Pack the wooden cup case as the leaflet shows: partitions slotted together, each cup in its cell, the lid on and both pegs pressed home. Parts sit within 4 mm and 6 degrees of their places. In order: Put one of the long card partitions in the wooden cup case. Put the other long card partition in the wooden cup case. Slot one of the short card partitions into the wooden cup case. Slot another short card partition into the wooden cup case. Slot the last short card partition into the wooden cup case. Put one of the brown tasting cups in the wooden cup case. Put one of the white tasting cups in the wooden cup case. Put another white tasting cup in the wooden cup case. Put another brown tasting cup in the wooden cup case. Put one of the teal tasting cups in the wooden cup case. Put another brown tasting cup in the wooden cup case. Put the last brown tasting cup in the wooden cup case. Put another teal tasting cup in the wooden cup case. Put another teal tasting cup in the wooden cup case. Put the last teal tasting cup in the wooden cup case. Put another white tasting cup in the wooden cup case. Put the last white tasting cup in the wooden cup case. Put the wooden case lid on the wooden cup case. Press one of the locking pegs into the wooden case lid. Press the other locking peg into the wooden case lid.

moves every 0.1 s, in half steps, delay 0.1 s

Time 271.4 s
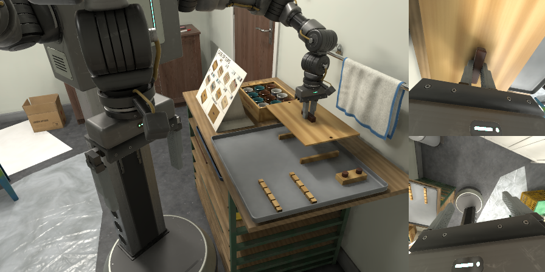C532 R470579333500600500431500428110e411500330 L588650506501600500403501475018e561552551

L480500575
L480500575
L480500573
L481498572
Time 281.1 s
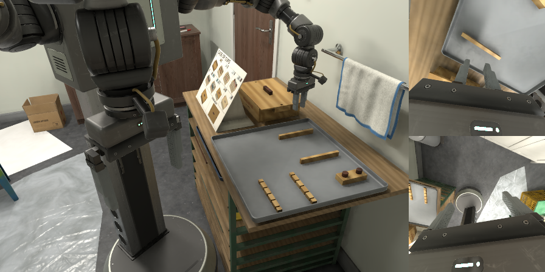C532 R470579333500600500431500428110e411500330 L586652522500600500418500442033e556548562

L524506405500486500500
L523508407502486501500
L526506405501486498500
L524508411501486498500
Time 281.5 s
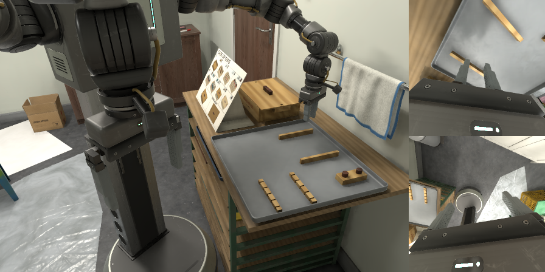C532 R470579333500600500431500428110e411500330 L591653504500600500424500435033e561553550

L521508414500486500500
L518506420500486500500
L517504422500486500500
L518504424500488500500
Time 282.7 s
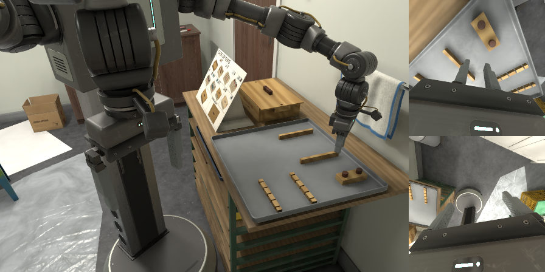C532 R470579333500600500431500428110e411500330 L603657457500600500444500417033e566564500

L514508454501492498500
L509512461500494500500
L505516470500494500500
L509516476499496498500
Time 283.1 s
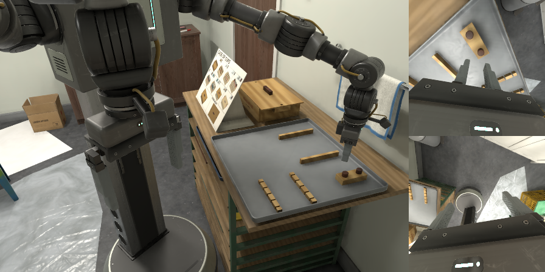C532 R470579333500600500431500428110e411500330 L605660448499600500448500414033e561564481

L506522485
Re500500500 L504524493e478518477
L502528499e484512491
L500524500502500501500e490508499
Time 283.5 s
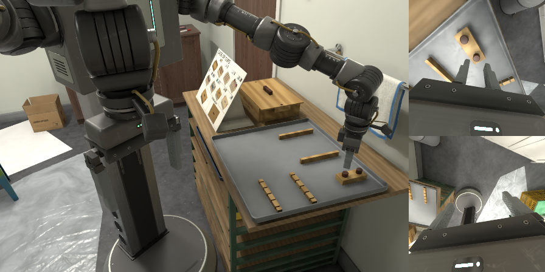C532 R470578333500600500431500427110e411501331 L606664445501600499449500414033e555568469

L496530505e490520499
L500520500e488518497
L499514502
L500510500
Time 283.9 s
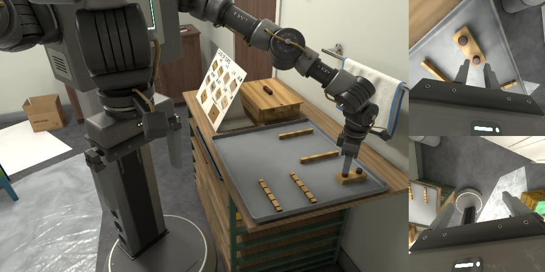C532 R470579333500600500431500428110e411500330 L606669446500600501449501414033e552571469

hold
hold
hold
R500504500 L499504502
R500516500e500516500 L499516502e500518500
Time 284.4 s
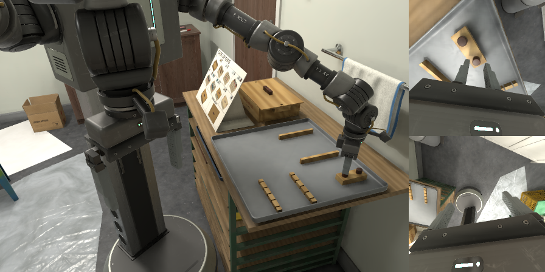C532 R470579333500600500431500428110e411500330 L606670446501600500449501414033e552572468

R500528500e500530500 L500530500e500530500
R500532500e500534500 L502532501e502534501
R500522500e500522500 L502520499e502522501
hold
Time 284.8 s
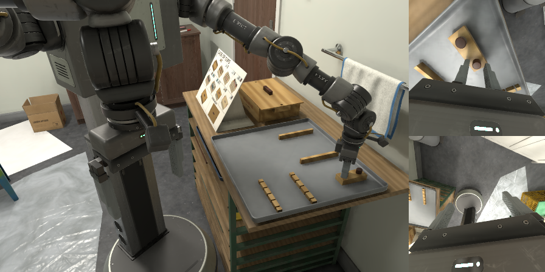C532 R470584333500600500431500428110e411506330 L606675446501600500449501414033e552577469

hold
hold
hold
hold
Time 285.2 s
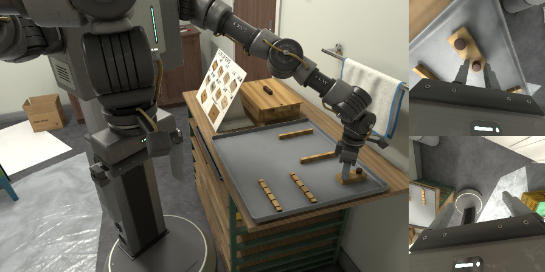C532 R470585333500600500431500428110e411506330 L606676446501600500450501414033e552578468

L500502500500500500467
hold
hold
hold
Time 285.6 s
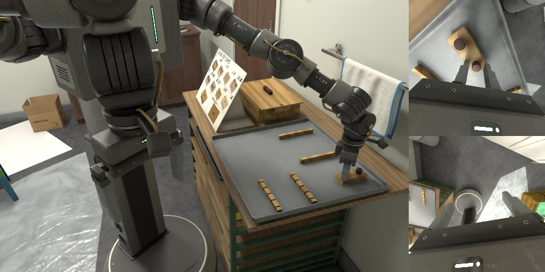C532 R470585333500600500431500428110e411507330 L606676446501600500450501414029e552578469

hold
hold
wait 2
L499490502e510486507
L499480502e523472515
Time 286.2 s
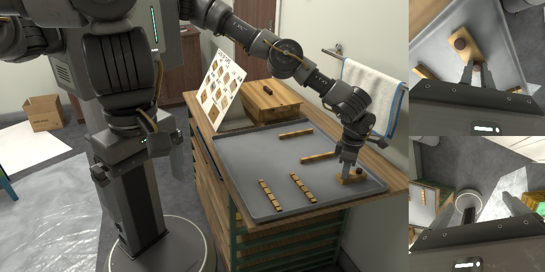C532 R470585333500600500431500428110e411507330 L606676446501600500449501414018e552578469

L500470500e531460524
L498462499e535456531
L498452501
L497446503
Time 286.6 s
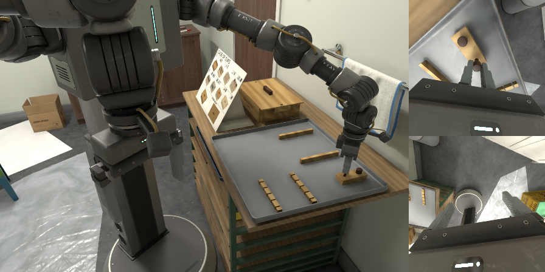C532 R470585333500600500431500428110e411506330 L606669446501600500450501414018e558570473

L495442515499496502500
L491444531499494502500
L486458554499490502500
L478476573499486502500
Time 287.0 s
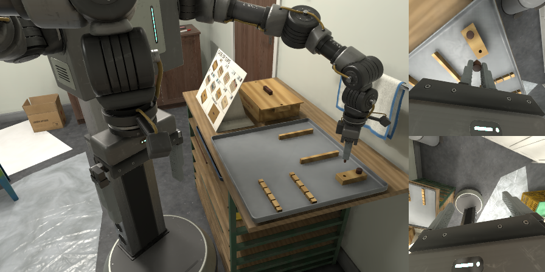C532 R470585333500600500431500428110e411507330 L605657450501600500452501412018e566559487

L476486587500482500500
L475492593500482500500
L474494595499482502500
L476494595499480502500
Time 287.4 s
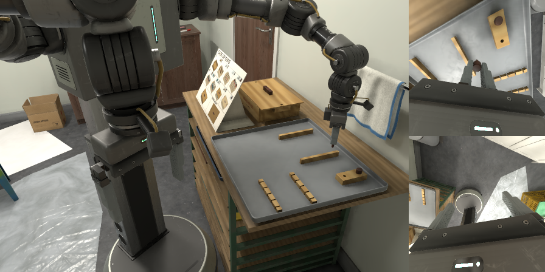C532 R470585333500600500431500427110e411507330 L600654469501600500464501407018e570555511

L475496593499480502500
L473498592500482500500
L473496592500482500500
L475494593501482502500
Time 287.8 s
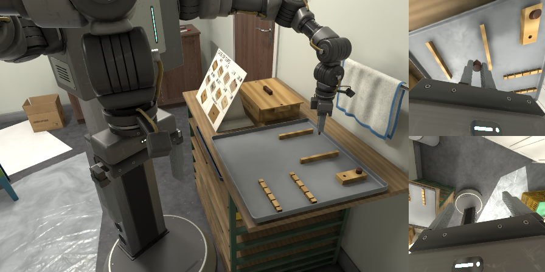C532 R470585333500600500431500428110e411507330 L593653492501600500479500402018e567553538

L475492591501482502500
L476492587500482500500
L475494584500484500500
L476492581500484500500
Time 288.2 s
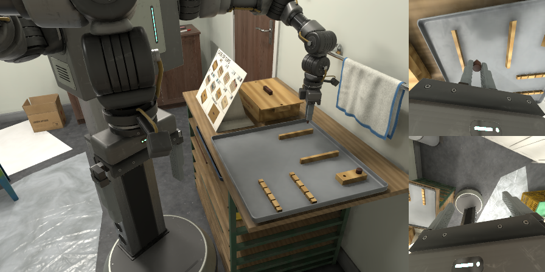C532 R470585333500600500431500428110e411507330 L589652509501600500491500400018e562550551

L479492579500484500500
L482492576499486502500
L481492572499486502500
L480494569500486500500
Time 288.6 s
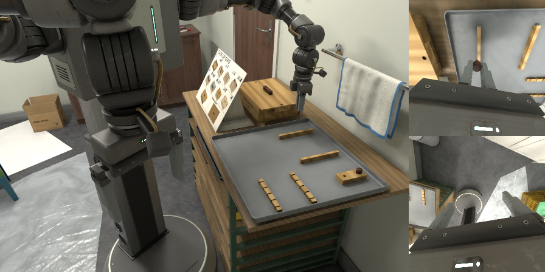C532 R470585333500600500431500428110e411507330 L584650526500600500502500400018e555546564

L481496565500488500500
L482496559500488500500
L483496558500488500500
L484496556500490500500
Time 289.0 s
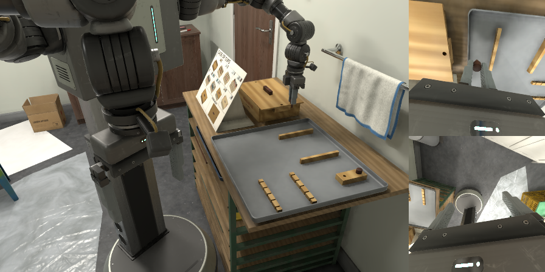C532 R470585333500600500431500428110e411507330 L580649539500600500512500401018e548542574

L485496552500490500500
L486496548500490500500
L487496544500492500500
Re498500499 L488498540502492501500e477494520
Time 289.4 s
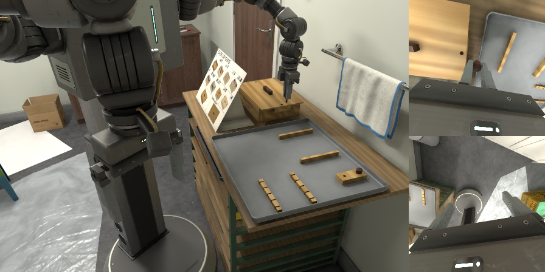C532 R470585333500600500431500428110e411507330 L577648550500600500519500402018e542539580

L491500537500492500500
L494502534500494500500
L494508527500496500500
L495514517500496500500
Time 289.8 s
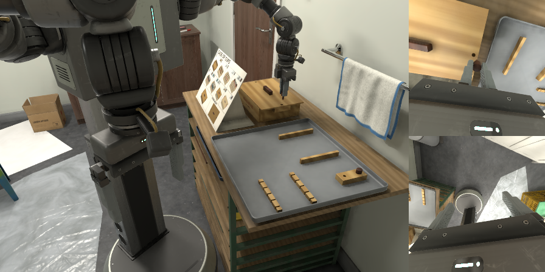C532 R470585333500600500431500428110e411507330 L575649559500600500525500403018e538537584

L498518508
L499520502
L500516500
L500512500
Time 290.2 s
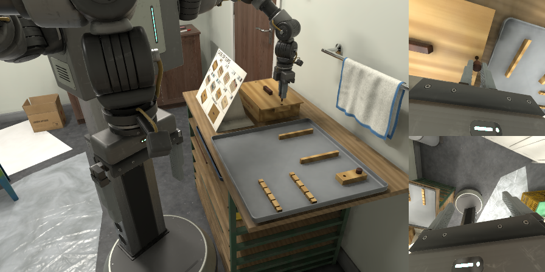C532 R470585333500600500431500428110e411507330 L575653560500600500526500403018e539538583

L500506500
hold
hold
L500500500
L500502500
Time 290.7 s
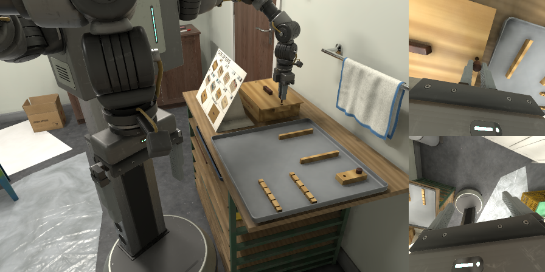C532 R470585333500600500431500428110e411507330 L575654560500600500526500403018e540539582

hold
L500504500
L500506500
L500506500
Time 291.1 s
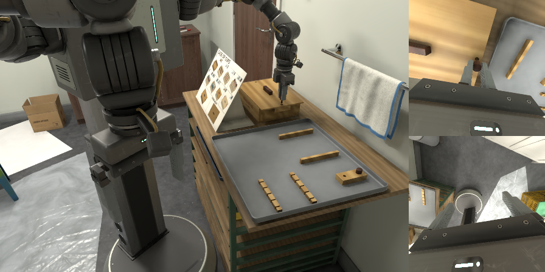C532 R470585333500600500431500428110e411507330 L575655560500600500526500403018e540539582

L498506499
L498508499
L500508500
L500508500
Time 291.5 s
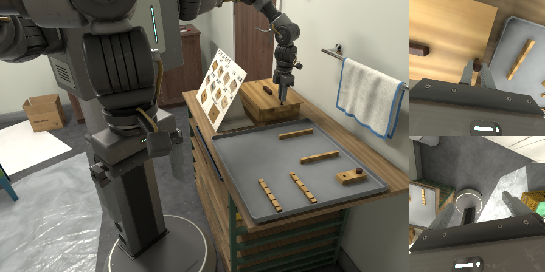C532 R470585333500600500431500428110e411507330 L575656560500600500526500403018e541539581

L500506500
L500506500
L500506500
L500508500
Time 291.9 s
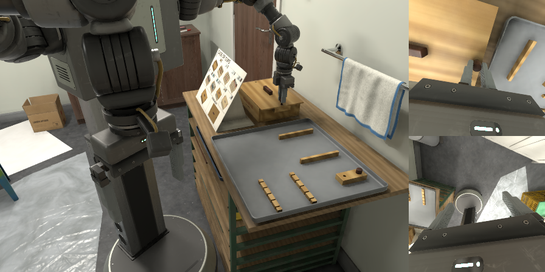C532 R470585333500600500431500428110e411507330 L575658560500600500526500403018e542540581

L498508499
L500510500
L500510500
L500510500
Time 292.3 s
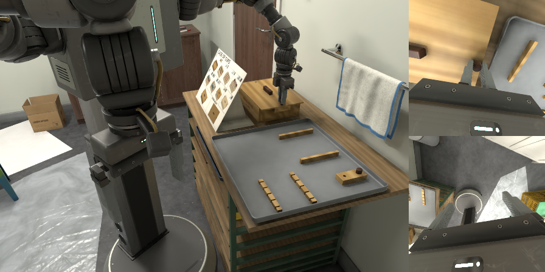C532 R470585333500600500431500428110e411507330 L575659560500600500526500403018e542541580

L498510499
L500510500
L500512500
L500512500
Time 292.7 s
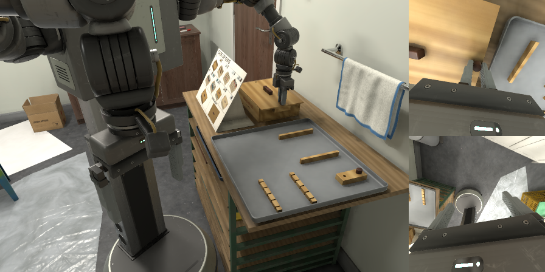C532 R470585333500600500431500428110e411507330 L575660560500600501526500403018e543541579

L500512500
hold
hold
hold
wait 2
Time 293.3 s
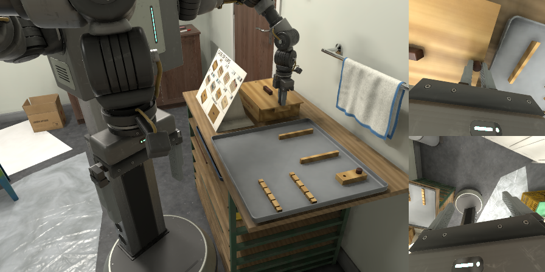C532 R470585333500600500431500428110e411507330 L575661560500600500526500403018e543542579

L500504500
L500502500
L500500500
L500498500
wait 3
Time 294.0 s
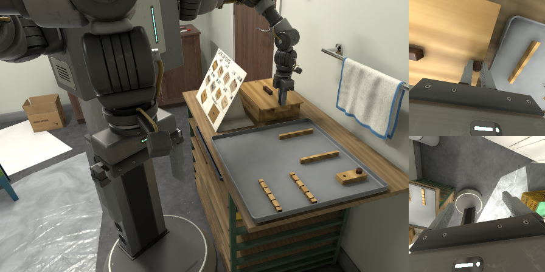C532 R470585333500600500431500428110e411507330 L575661560500600500526500403018e543541579

hold
hold
L500498500500500500515
hold
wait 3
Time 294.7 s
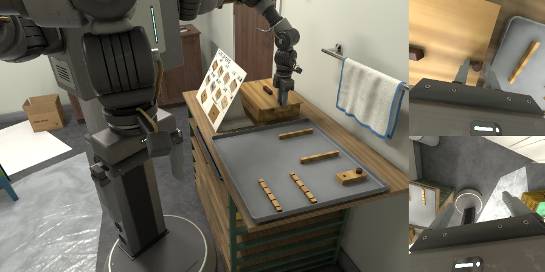C532 R470585333500600500431500428110e411506330 L575661560500600500526500403033e543541579

hold
L500486500
L500472500
L499454496
L502446486500504500500
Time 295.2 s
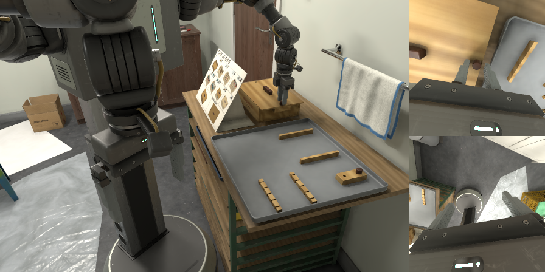C532 R470585333500600500431500428110e411507330 L575658560500600500526500403033e542540580

L514456458500516500500
L525476430500526500500
L534492414500530500500
L536500408500532500500
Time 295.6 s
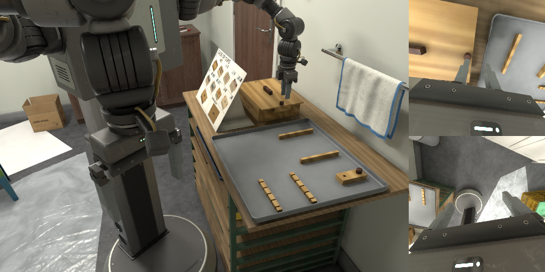C532 R470585333500600500431500428110e411507330 L578649551500600500515500401033e542539581

L534502408500532500500
L531498409500532500500
L530498413502532501500
L531498411500532500500e545514434
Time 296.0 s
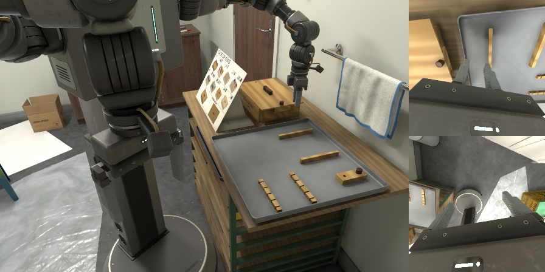C532 R470585333500600500431500428110e411507330 L585649532500600500491500400033e552544569

L533500410500532500500
L533500410500532500500
L532502412500530500500
L535500410501530498500
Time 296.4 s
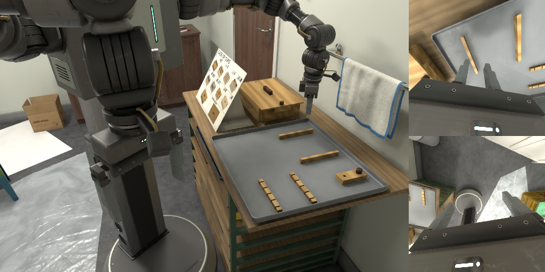C532 R470585333500600500431500428110e411506330 L592649512500600500467500405033e561548554

L532502412501526498500
L532506412500524500500
L534508412500522500500e524508405
L536508413500520500500
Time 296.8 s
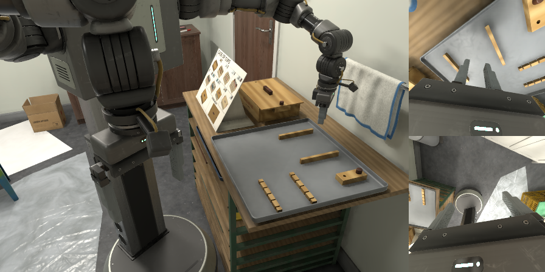C532 R470585333500600500431500428110e411506330 L599650493500600500449500414033e568551536

L538506413501516498500
L538504413501514498500
L540508414500512500500
L539512418500512500500
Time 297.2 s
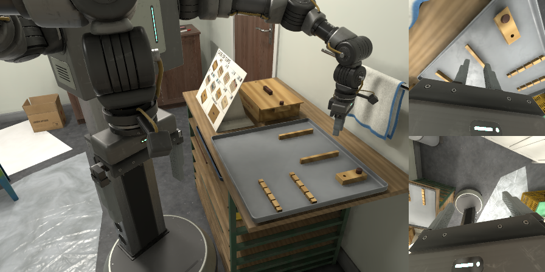C532 R470585333500600500431500428110e411506330 L608651474500600500438500422033e571553513

L535512425501510498500
L531514438501508498500e462532368
L528512448501506498500e449544370
L528504456499506498500e454542409
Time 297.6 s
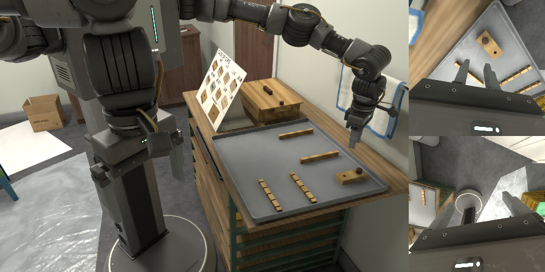C532 R470585333500600500431500428110e411506330 L615654458499600500432500427033e565559484

L521500464499506498500e469528455
L513500477e483518480
L507504492500502500500
hold
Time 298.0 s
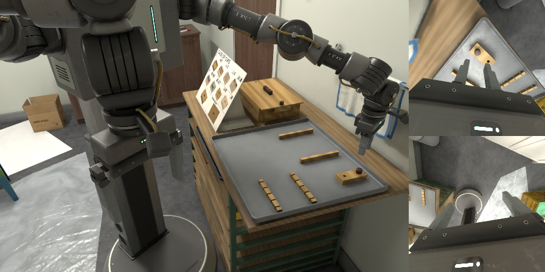C532 R470585333500600500431500427110e411506330 L619654450500600500429500429033e558566470

hold
L500500500
L500500500
R500508500e500508500 L500508500e500508500
R500522500e500524500 L500522500e500522500
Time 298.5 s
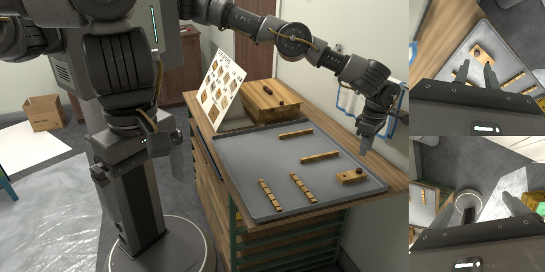C532 R470585333500600500431500428110e411506330 L620655449500600500429500430033e558566470

R500538500e500538500 L500540500e500538500
R500550500e501546498 L502550501e498548501
R500552500e501548498 L500552500e498550501
R500544500e500544500 L500544500e498544499
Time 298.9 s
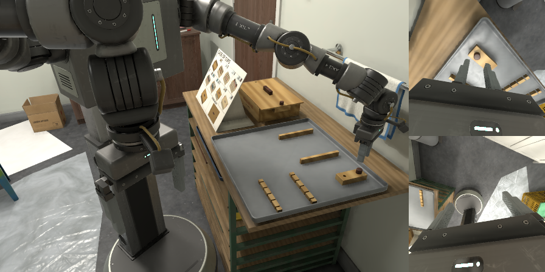C532 R470594333499600500431500428110e411517330 L620664449500600500429500430033e558577471

R500540500e500542500 L500542500e500542500
R499542502e500542500 L500542500e500542500
R500538500e500540500 L500538500e501538498
R500526500e499532502 L500526500e502530499
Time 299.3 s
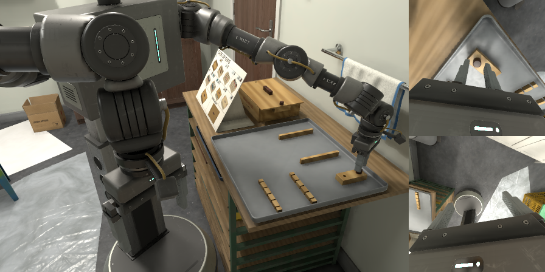C532 R470603333500600500431500428110e411524330 L620673449500600500429500430033e558584471

R500510500 L500510500
hold
hold
hold
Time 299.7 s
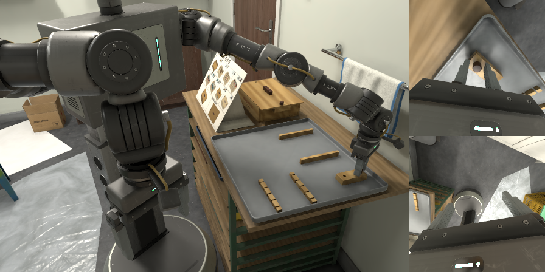C532 R470606333500600500431500427110e411527330 L620676449500600500429500430033e558587470

R500502500
L500500500500500500494
L500500500
hold
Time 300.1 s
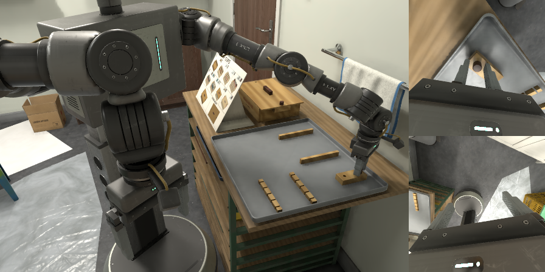C532 R470606333500600500431500428110e411528330 L620676449500600500429500430033e558587470

L498500499500500500504
hold
hold
hold
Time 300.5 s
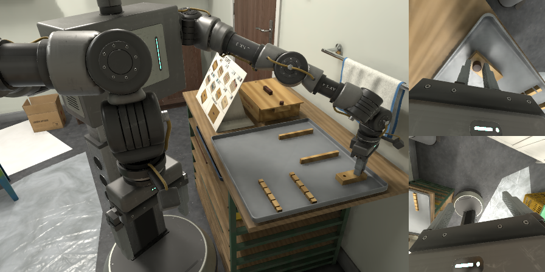C532 R470606333500600500431500428110e411528330 L619676449500600500429500430027e558587470

hold
L500500500500500500473
hold
hold
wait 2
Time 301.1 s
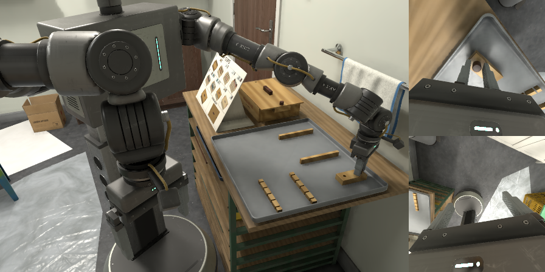C532 R470606333500600500431500428110e411528330 L620676449500600500429500430027e558588470

hold
hold
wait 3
R500498500 L500498500
R500490500e500490500 L500488500e502488501
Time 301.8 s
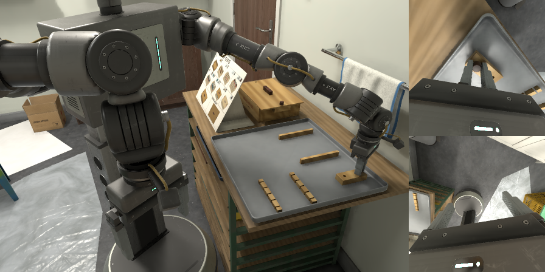C532 R470606333500600500431500428110e411528330 L619676449500600500429500430019e558588470

R500474500e500474500 L499472502e502472501
R499458502e500460500 L499458502e500458500
R498448501e499452502 L498450501e502450499
R498448501e499454502 L498448501e502450499
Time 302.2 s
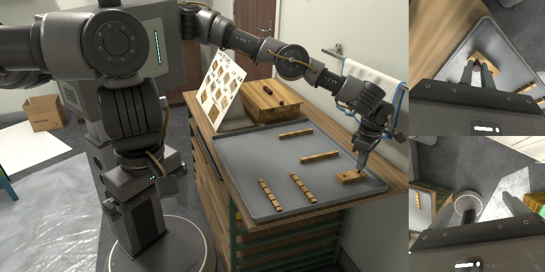C532 R470599333500600500431500428110e411522330 L620669449500600500429500430019e558582470

R500454500e500458500 L498454499e502454499
R500462500e500460500 L500460500e500460500
R500462500e500460500 L500460500e500460500
R500464500e500462500 L500464500e498464499
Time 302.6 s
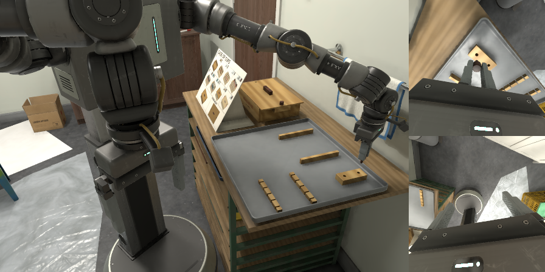C532 R470590333500600500431500428110e410513331 L620659449500600500429500430019e559572470

R500472500e501468498 L500472500e496472501
R500488500
hold
hold
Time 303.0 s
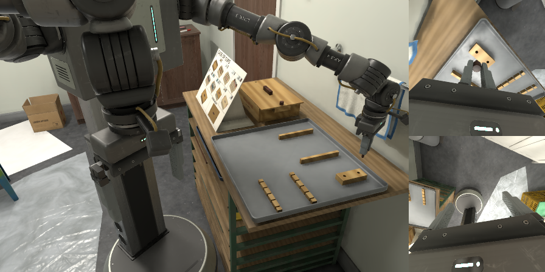C532 R470585333500600500431500428110e411506330 L619655449500600500429500430019e558566470

hold
hold
L497498512500496500500e509486511
L492496521500494500500
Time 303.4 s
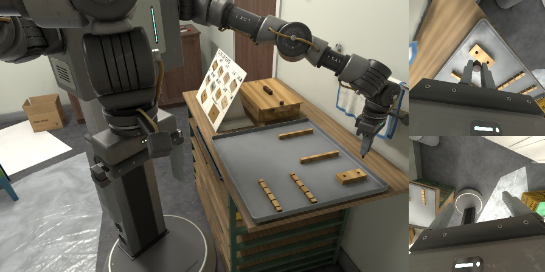C532 R470585333500600500431500428110e411507330 L619655449500600500429500430019e558566470

L487496530500494500500
L483496535500492500500
L479492542500490500500
R499498502 L478488548500488500500
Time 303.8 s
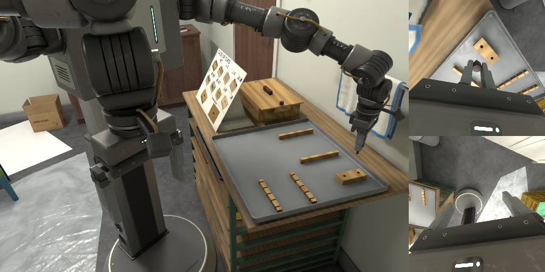C532 R470585332500600500431500428110e411506330 L617654456501600500433501425019e564560479

L475486555499486502500
L471488562499484502500
L467488569500482500500
L465488575500480500500
